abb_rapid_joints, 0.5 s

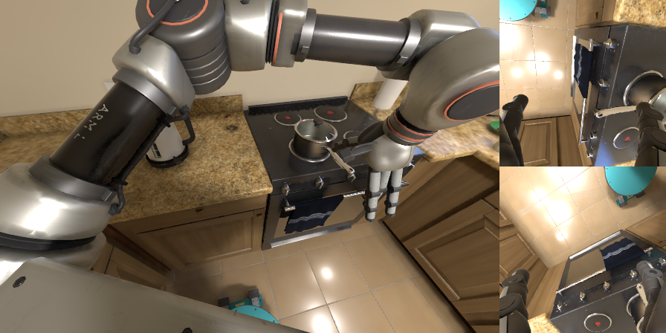R joints 15 129 -3 110 -50 90 104, 351 -435 1233, 0 0 -100, 0 100 0, 126, tips 0 -76 145, 23 103 129, 0 74 147, -23 103 129. L joints 118 -12 -95 76 -75 89 111, 436 -165 1134, 25 6 -97, 87 42 26, 126, tips 0 76 145, 23 -103 129, 0 -74 147, -23 -103 129. Torso joints 697. Base. Head 12 46. Camera 129 17 1428, 68 14 -72, 21 -98 0
T_ROB_R: MoveAbsJ [15.0,128.5,-2.8,110.1,-50.1,90.1,103.8], vmax, fine, tool0;
T_ROB_R: g_MoveTo 126.1;
T_ROB_R: Set_thumb [0.0,-75.5,145.0];
T_ROB_R: Set_index [23.0,102.7,129.1];
T_ROB_R: Set_middle [0.0,73.6,146.7];
T_ROB_R: Set_ring [-23.0,102.7,129.1];
T_ROB_L: MoveAbsJ [118.2,-12.2,-95.5,75.7,-75.4,88.9,111.2], vmax, fine, tool0;
T_ROB_L: g_MoveTo 126.1;
T_ROB_L: Set_thumb [0.0,75.6,145.0];
T_ROB_L: Set_index [23.0,-102.6,129.2];
T_ROB_L: Set_middle [0.0,-74.0,146.6];
T_ROB_L: Set_ring [-23.0,-102.6,129.2];
Set_torso [696.9];
Set_base [0.0,0.0,0.0];
Set_head [12.0,46.0];

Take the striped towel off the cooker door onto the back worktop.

T_ROB_R: MoveAbsJ [22.4,123.5,-10.0,108.9,-52.0,90.0,95.8], vmax, fine, tool0;
T_ROB_R: Set_thumb [0.0,-75.3,145.1];
T_ROB_R: Set_index [23.0,102.7,129.3];
T_ROB_R: Set_ring [-23.0,102.7,129.3];
T_ROB_L: Set_thumb [0.0,75.7,144.9];
T_ROB_L: Set_index [23.0,-102.1,129.7];
T_ROB_L: Set_ring [-23.0,-102.1,129.7];
